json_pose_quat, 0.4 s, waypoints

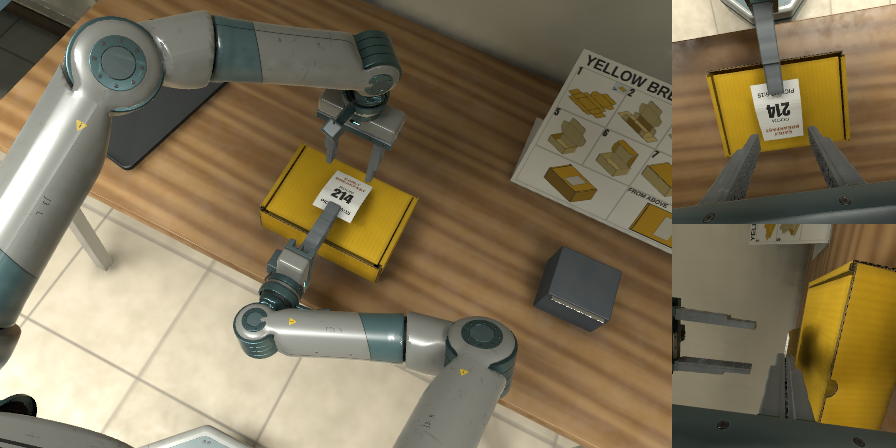R 636 -5 906, 100 -3 -9, -9 0 -100, 0. L 707 -3 964, 0 0 -100, 2 100 0, 66. Base. Camera 150 -152 1861, 44 12 -89, 43 -90 9
{"right": {"position": [0.636, -0.005, 0.906], "rotation": [0.470, -0.516, 0.526, -0.486], "gripper": 0.000}, "left": {"position": [0.707, -0.003, 0.964], "rotation": [0.002, -0.012, -1.000, 0.001], "gripper": 0.066}, "base": [0.000, 0.000, 0.000]}

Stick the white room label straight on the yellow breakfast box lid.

{"right": {"position": [0.637, -0.002, 0.900]}, "left": {"position": [0.706, -0.004, 0.964], "rotation": [0.002, -0.016, -1.000, 0.000]}}
